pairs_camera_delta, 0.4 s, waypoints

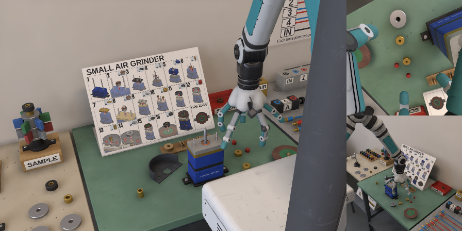R 213 46 1110, 4 86 51, -55 -41 73, 118, tips 0 -70 147, 113 -37 129, 39 53 147, -39 53 147, -112 -37 129. Base. Camera 775, -5 -85 -53

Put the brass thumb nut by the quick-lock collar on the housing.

position x=+14 y=+75 z=+42 rotation rx=-0.2 ry=-21.2 rz=-13.2 grip=-29 thumb thumb_x=+0 thumb_y=+12 thumb_z=+0 index index_x=+0 index_y=+0 index_z=+0 middle middle_x=-11 middle_y=-14 middle_z=+0 ring ring_x=+11 ring_y=-14 ring_z=+0 little little_x=+0 little_y=+0 little_z=+0 | base forward=+0 left=+0 turn_left=+0.0
